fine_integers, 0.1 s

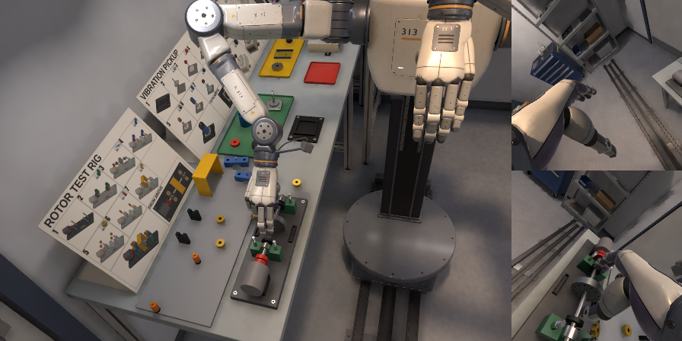R 491 -325 83, 14 0 -99, 99 8 14, 75, tips 15 2 124, 23 91 125, 7 92 125, -10 41 65, -22 40 58. L 508 -7 487, 0 0 -100, -100 0 0, 96, tips 15 12 123, 21 -106 124, 4 -106 125, -13 -107 122, -28 -104 102. Base. Camera 1068 -37 948, -61 -32 -73, -30 94 -16
49066,-32524,8317,20659,22279,1498,7452,1513,185,12427,2321,9098,12503,664,9176,12509,-999,4062,6538,-2183,3988,5833,50788,-689,48672,22212,-22213,-4,9600,1502,1198,12309,2112,-10565,12424,398,-10619,12530,-1256,-10691,12154,-2816,-10436,10223,0,0,0

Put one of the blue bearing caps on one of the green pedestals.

48840,-32801,10617,20470,22464,1511,7439,1505,119,12403,2308,9070,12547,659,9183,12504,-1007,4047,6505,-2157,3991,5822,50774,-687,48688,22210,-22216,-7,9600,1502,1196,12309,2111,-10564,12424,398,-10617,12531,-1256,-10692,12153,-2815,-10435,10223,10,0,-1
